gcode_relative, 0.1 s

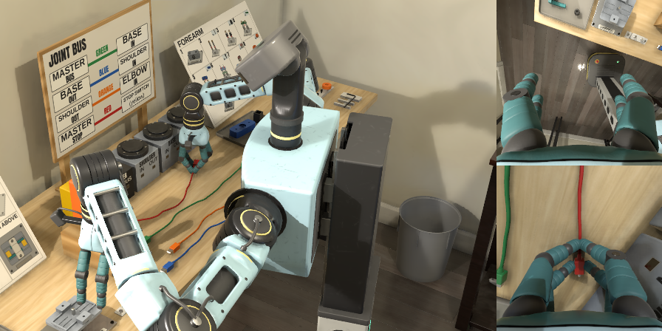R 408 -480 16, -1 4 -100, 99 13 0, 0, tips 19 -4 131, 19 6 132, -19 13 130, -19 -13 130. L 303 329 312, 0 0 -100, 0 -100 0, 112, tips 19 66 131, 19 -66 131, -19 -66 131, -19 66 131. Base. Camera -185 1251 1221, 20 -81 -55, -97 -25 2

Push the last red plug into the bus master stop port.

T1 G91 G1 X-0.9 Y1.1 Z15.9 A-0.2 B0.0 C1.0 S0.0
T2 G91 G1 X0.2 Y-0.5 Z0.1
